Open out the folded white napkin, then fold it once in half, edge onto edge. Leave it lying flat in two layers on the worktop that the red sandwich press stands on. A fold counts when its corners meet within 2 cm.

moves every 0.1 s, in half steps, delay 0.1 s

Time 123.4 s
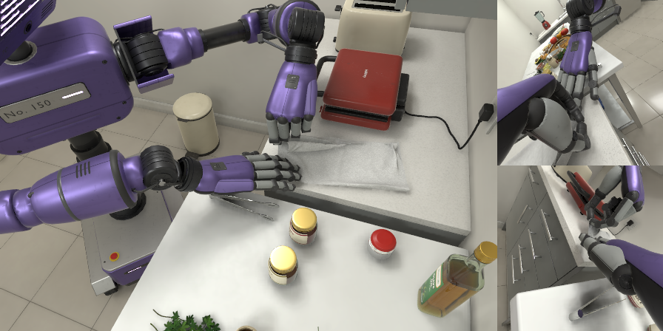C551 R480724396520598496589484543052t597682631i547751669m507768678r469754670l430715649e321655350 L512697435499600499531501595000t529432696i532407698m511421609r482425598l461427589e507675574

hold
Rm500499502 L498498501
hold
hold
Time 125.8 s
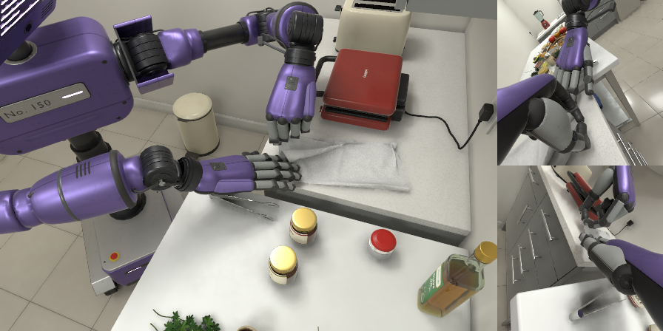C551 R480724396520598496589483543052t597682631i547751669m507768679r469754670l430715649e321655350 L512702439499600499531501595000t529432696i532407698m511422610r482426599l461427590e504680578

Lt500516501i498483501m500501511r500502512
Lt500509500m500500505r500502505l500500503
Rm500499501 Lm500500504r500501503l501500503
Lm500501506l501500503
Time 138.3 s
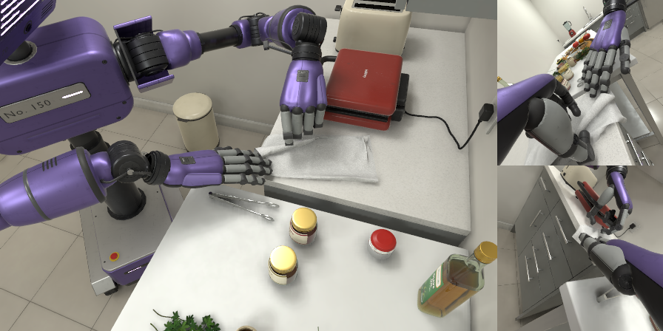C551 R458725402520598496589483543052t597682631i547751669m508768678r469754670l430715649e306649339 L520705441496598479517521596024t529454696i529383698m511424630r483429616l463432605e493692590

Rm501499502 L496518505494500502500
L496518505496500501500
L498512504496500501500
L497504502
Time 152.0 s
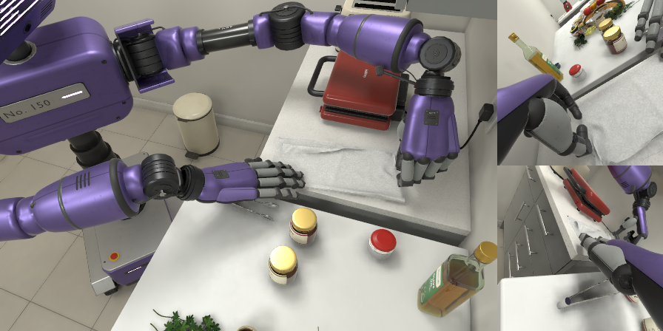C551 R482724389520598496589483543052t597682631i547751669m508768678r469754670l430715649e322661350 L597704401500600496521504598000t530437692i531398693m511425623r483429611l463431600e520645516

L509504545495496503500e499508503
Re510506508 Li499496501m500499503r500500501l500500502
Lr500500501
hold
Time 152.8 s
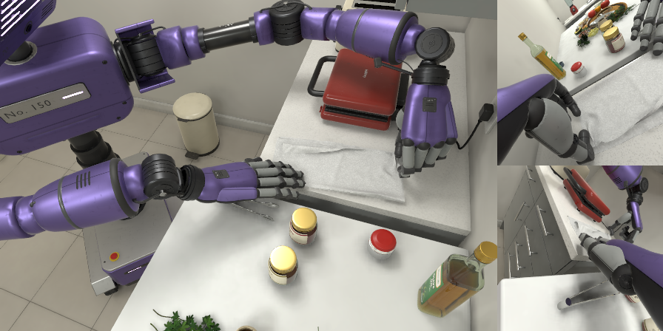C551 R482725389521598497589483543052t597682631i547751669m508768678r469754670l430715649e321660350 L599706410499600492518508598023t529453696i529383698m511424630r483430615l462431604e520648525

L497522507
L497512502
hold
L501500504
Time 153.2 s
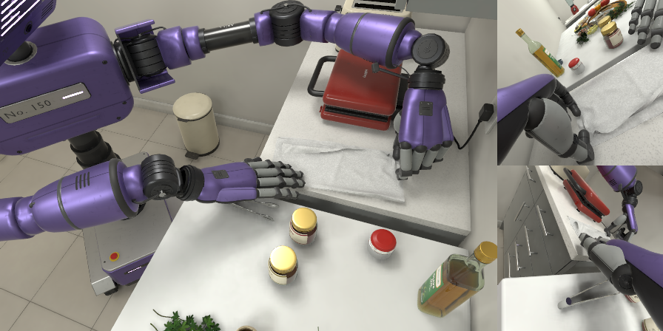C551 R482725389521598497588483543052t597682631i547751669m508768679r469754670l430715649e321661349 L599711411499600491518509598023t529452695i529383698m511424630r483430615l463432604e521650528

Rm500500501 L503500505
L508500504
Rm500499500 L511500505
Rm500502497 L511500505
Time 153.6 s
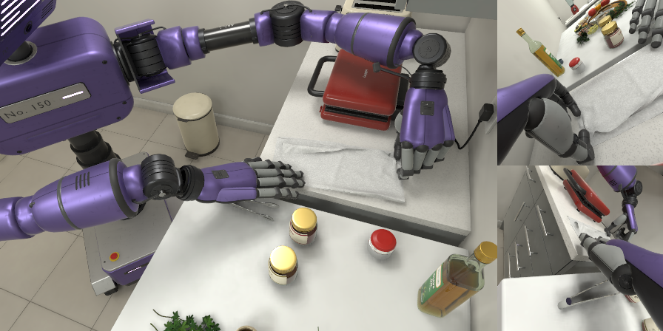C551 R482725389521598497588483543052t597682631i547751669m508769679r469754670l430715649e321661349 L601711411499600491518509598022t529452695i529383698m511424630r483430615l463432604e521650525

Rm500503495 L509500506
Rm500503496 L505500504
Rm500503495 L502500503
Rm500503495
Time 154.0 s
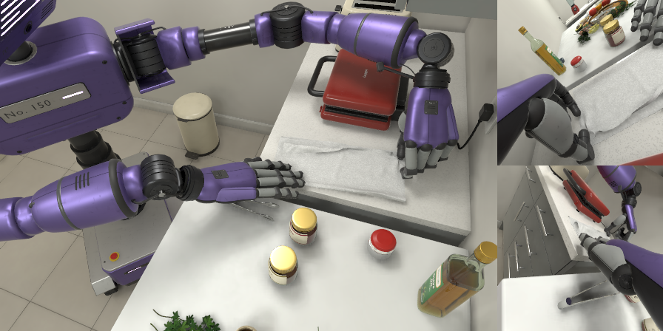C551 R482724389521598497588482543051t597682631i547751669m508767680r469754670l430715649e321661349 L603711412498600491518509598022t529452695i529383698m511424630r483430615l463432604e521650524

Rm500503494 Lt499501501
Rm500504493
Rm500506490
Rm500507487 L498496504
Rm500509485 L498486504
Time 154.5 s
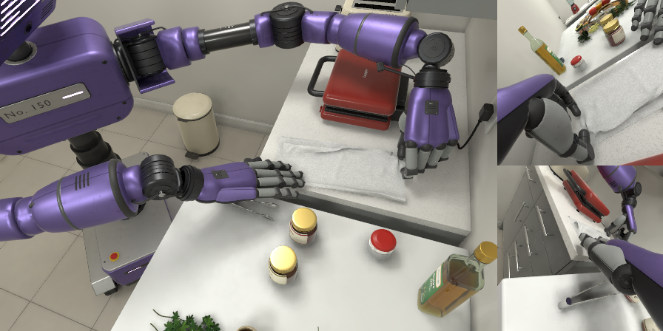C551 R482724389521598497588482543052t597682631i547751669m507768680r469754670l430715649e321661349 L603711412499600491518509598022t529452696i529383698m511424630r483430615l463432604e521650523

Rm500504493 L497472499t499501501
Rm500496506 L494462487
Rm500495508 L489462473t500500499
Rm500494509 L487468463e501478422
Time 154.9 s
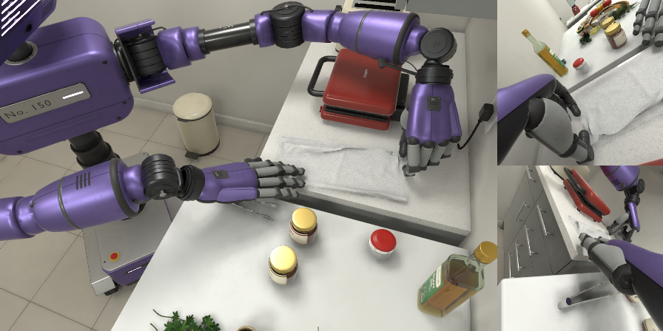C551 R482725389520598497589483543055t597682631i547751669m507775669r469754670l430715649e321660350 L603706411499600490518510598023t528453697i529383698m511424630r483430615l463432604e521649522

L488474460e498478422
L490480475
hold
Rm500499501
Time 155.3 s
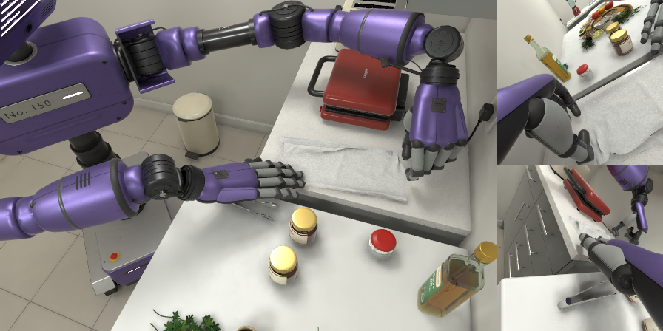C551 R482725389520598497589483543052t597682631i547751669m507769678r469754670l430715649e321660350 L601700403498600492518509598023t529453695i529383698m511424630r483430615l463432604e520644515

hold
hold
L467488512
L439482524
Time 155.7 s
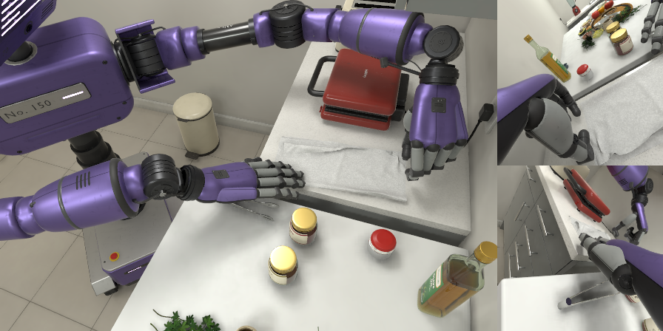C551 R482725389520598496589483543052t597682631i547751669m507769678r469754670l430715649e321660350 L601701403499600491518509598023t529453695i529383698m511424630r483430615l463432604e520645516

L420478532
L408482535497502502500
L403490539495504503500
L403498542494504506500
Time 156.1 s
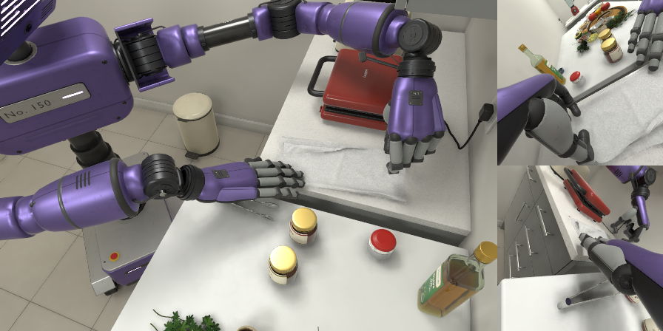C551 R482725389520598497589483543052t597682631i547751669m507769678r469754670l430715649e322660350 L586698409501600491517508598023t529453695i529383698m511424630r483430615l463432604e519649537

L400500541494504509500
L399504539495506511500
L401504540495506511500
Rm501499501 L401504540495506511500
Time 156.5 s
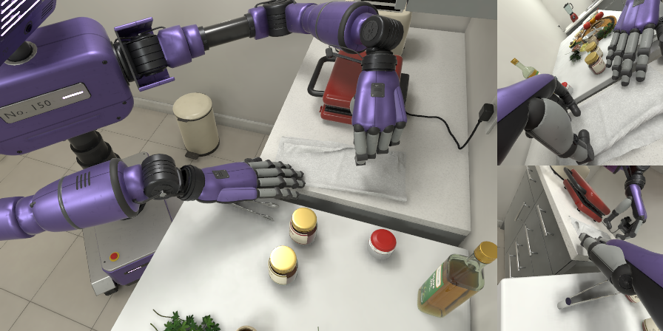C551 R482725389520598497589483543052t597682631i547751669m507769678r469754670l430715649e321661350 L566698417502599487517512598023t529453695i529383698m511424630r483430615l463432604e515661558

Rm501498501 L401504540497506509500
L400504538497506509500e482532531
L402504537497504509500e483538528
Rm500499501 L403502539496504508500
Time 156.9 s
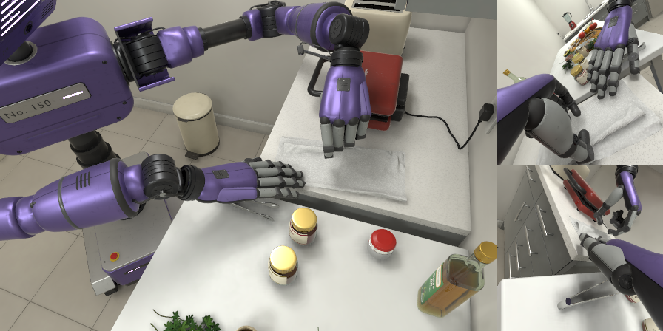C551 R482725389520598497589483543052t597682631i547751669m508768678r469754670l430715649e321661350 L542699425500598483519517597023t529453695i529383698m511424630r483430615l463432604e506675575

Rm500499502 L402502537496506508500
L402506537
L411516533500506507500
L430526528
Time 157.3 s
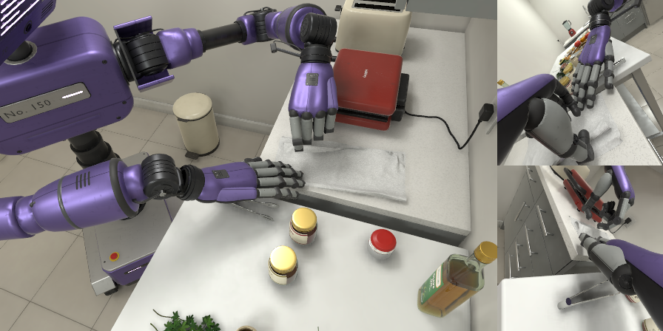C551 R482725389520598497589483543052t597682631i547751669m508769678r469754670l430715649e321661350 L522700433499598479519521596023t529453695i529383698m511424630r483430615l463432604e498685586

Rm500499502 L450530519e494510509
L473530511
L489526505
L495524503
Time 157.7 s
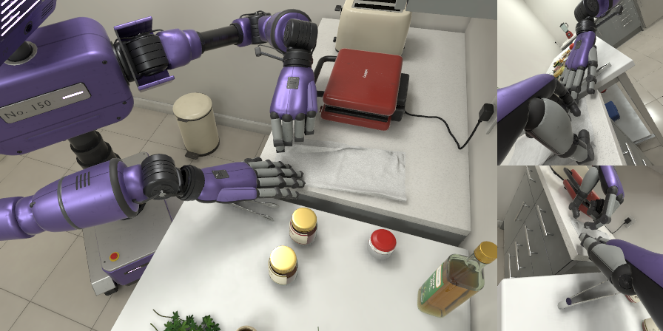C551 R482725389520598497589483543052t597682631i547751669m508769678r469754670l430715649e321661349 L513706436498598479520521596023t529453695i529383698m511424630r483430615l463432604e495689590

L499518503
L499508503
Lt500500501
Rm499499501
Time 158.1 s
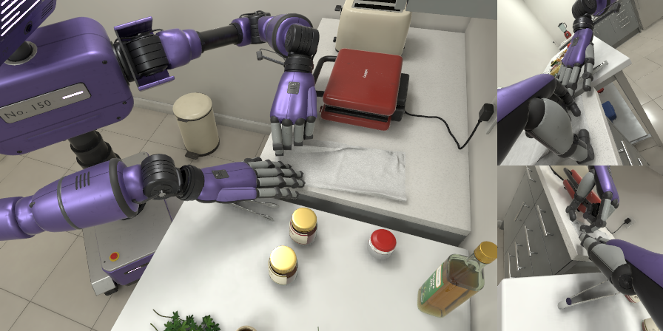C551 R482725389521598497588483543052t597682631i547751669m508768679r469754670l430715649e321661349 L513710436496598480521520596022t529452695i529383698m511424630r483430615l463432604e494689590

Lt500501502
hold
Rm500499500
R499496503 L499504503t501502501
R499496506 L502504506
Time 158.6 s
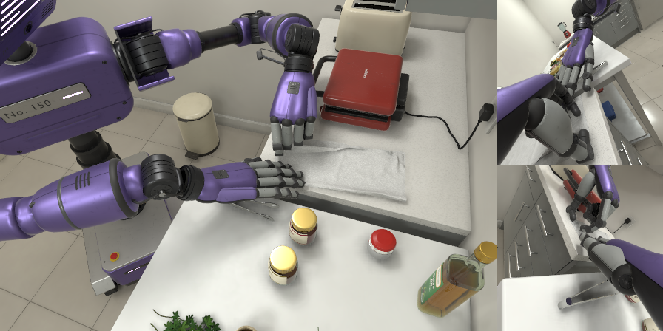C551 R482724389521598497588483543051t597682631i547751669m507768679r469754670l430715649e321661350 L513710436496598480521520596021t529451695i529383698m511424630r483430615l463432604e495689590

R500498507 L505504511
R499498510m501501500 L508502516t500503502
R499498513 L512502521
R498498516 L513502523t499504502
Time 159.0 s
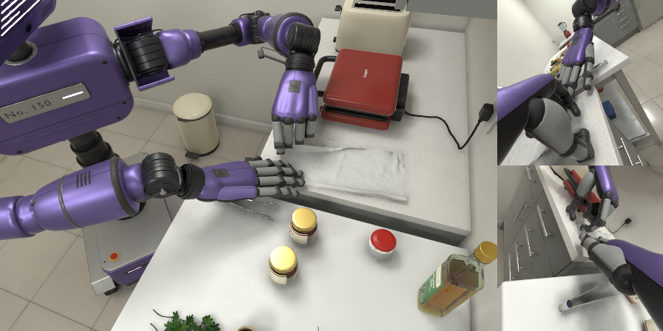C551 R482724391520598497589483543052t597682631i547751669m507769678r469754670l430715649e322660350 L514710438496598480521520596021t530451695i529383698m511424630r483430615l463432604e494689591

R500498514 L512504521e506504491
R499498513 L510504518e508504490
R499498510 L508504516t499505501e509494492
L506504513e510488493
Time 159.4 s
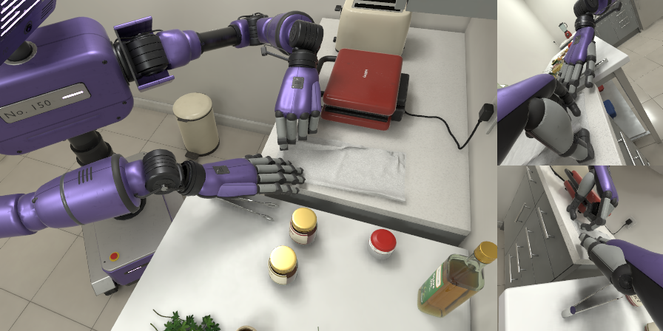C551 R482724393520598496589483543052t597682631i547751669m508769678r469754670l430715649e322660350 L517710442496598480521521596021t530451696i529383698m511424630r483430615l463432604e492692592

R499498506 L503504508e512486489
Le514484488
Lt499505502
R498498501
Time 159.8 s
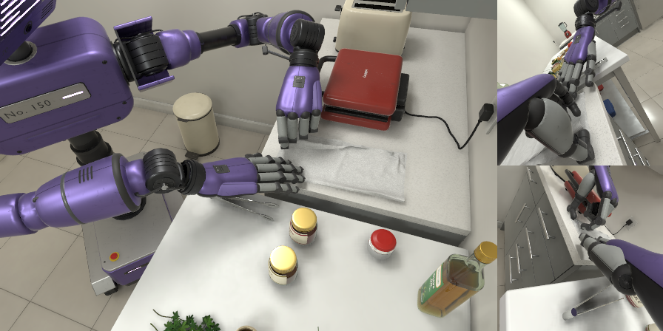C551 R482724394520598496589483543052t597682631i547751669m508769678r469754670l430715649e322660351 L517710443496598480521520596022t529452695i529383698m511424630r483430615l463432604e492692593

hold
L499492503
L501466504t499504502
L509450499503496501500
L522456490512488499500t500497499
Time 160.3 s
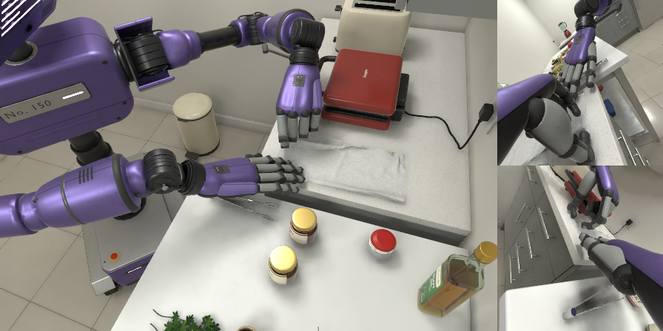C551 R482725393520598497589483543052t597682631i547751669m508769678r469754670l430715649e322660351 L517707443496598480521520596026t528456697i529383698m511424630r483430615l463432604e492691592

L534474479523482499500
L544486475531480499500
L547490473531478499500t501498499
L547492473531476496500
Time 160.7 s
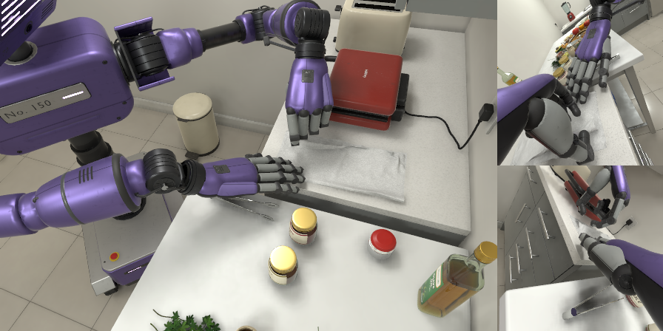C551 R482724393520598497589483543052t597682631i547751669m508769679r469754670l430715649e322660351 L526701440496600497507503600023t528453696i529383698m511424630r483430615l463432604e504676580

Rm499500500 L548494475531476496500
L550492474530478494500
L545498477527480494500
L532512483522484493500
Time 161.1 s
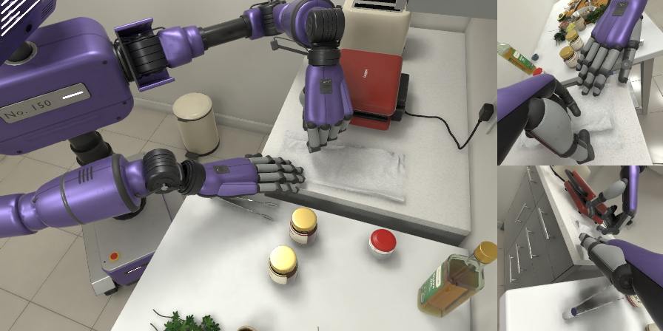C551 R482724393520598496589483543052t597682631i547751669m507769679r469754670l430715649e322660351 L535700436494598516492483598022t529452696i529383698m511424630r483430615l463432604e511666567

L519528492514492493500
L508536502
L499534513
L495520525
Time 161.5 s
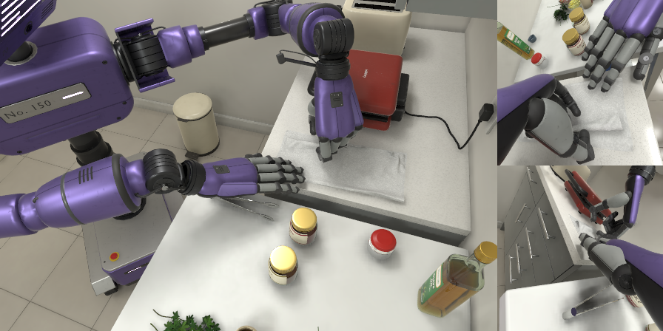C551 R482725393520598497589483543052t597682631i547751669m507769678r469754670l430715649e322660351 L540705435494596528484471594022t529452696i529383698m511424630r483430615l463432604e514661559

Rm501500500 L494506531
L494498533
L494498533
L496498534
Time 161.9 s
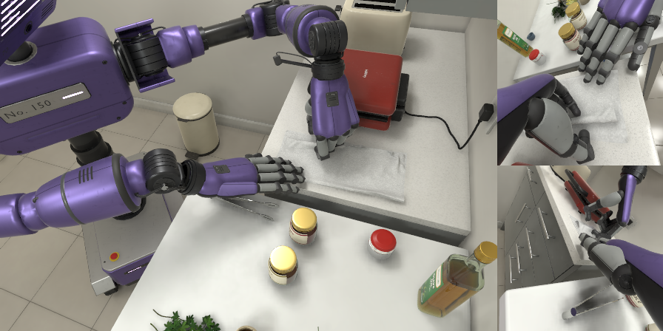C551 R482724393520598496589483543052t597682631i547751669m508769678r469754670l430715649e322660351 L539708440496596527484473595022t529452696i529383698m511424630r483430615l463432604e512665565

L495498532501498502500
Rm500499500 L494498533
L495498535e499506496
L495498535e499508496
